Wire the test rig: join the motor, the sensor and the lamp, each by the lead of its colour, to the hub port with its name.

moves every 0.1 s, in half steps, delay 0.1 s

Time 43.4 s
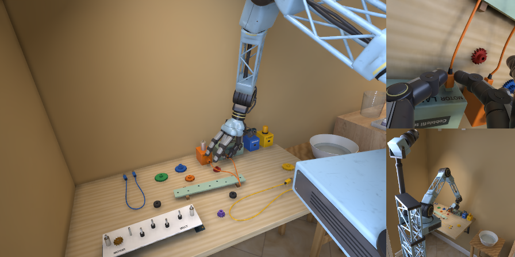C525 R531642467471595485419468450009t500483675i530594677m500515677r470594677e554477417

R486498512507504505500
R488500516507502505500
R488500516509502505500
R490500513517500510500
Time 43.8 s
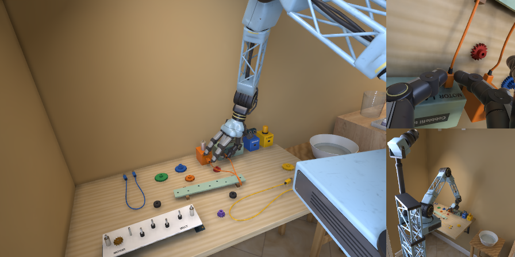C525 R529642468468594491419468452009t500483675i530594677m500515677r470594677e557476418

R490500511522500515500
R492500511518500513500
hold
hold
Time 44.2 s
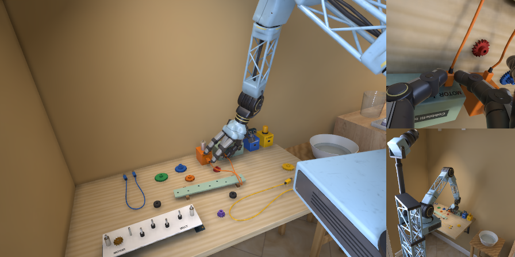C525 R529642469462592500420467449009t500483675i530594677m500515677r470595677e567473421

hold
hold
R495500503e496500497
R501500496e500496498
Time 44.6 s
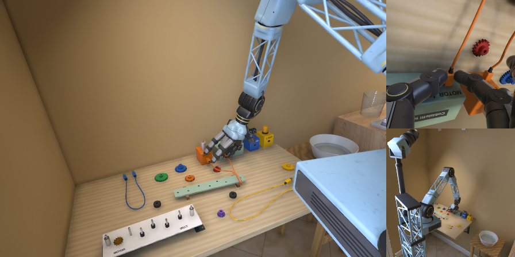C525 R529642469461592501421467449009t500483675i530594677m500515677r470595677e568473421

R501500496502498500500e504496499
hold
hold
hold
